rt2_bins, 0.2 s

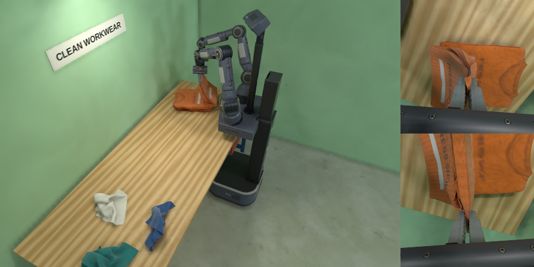R 481 -242 1090, 0 0 -100, 93 36 0, 6. L 407 -53 1091, 0 0 -100, 93 36 0, 6. Base. Camera -362 1581 2184, 31 -66 -68, -91 -42 -1

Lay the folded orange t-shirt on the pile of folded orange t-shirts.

0 143 134 116 128 128 128 245 142 134 116 128 128 128 245 128 128 128
